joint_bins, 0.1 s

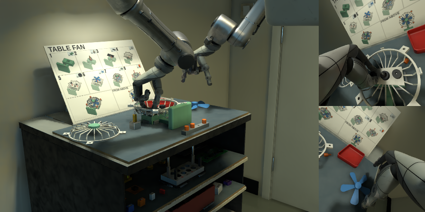R joints 81 59 -124 103 14 -32 111, 664 -262 112, 0 0 -100, 99 13 0, 74, tips 9 -10 133, 17 112 134, 6 47 80, -11 43 71. L joints 81 19 -114 94 47 -77 145, 626 5 63, 0 -2 -100, -84 -55 1, 7, tips 16 -32 134, 17 -62 135, 7 -47 78, -11 -43 69. Torso joints 833. Camera -245 675 346, 75 -62 -25, -64 -77 -2

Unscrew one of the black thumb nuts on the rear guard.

127 128 128 128 127 128 128 181 128 128 128 128 128 128 128 128 128 128 128 128 124 119 138 109 150 113 147 0 128 128 128 129 129 128 128 128 128 128 128 127 129
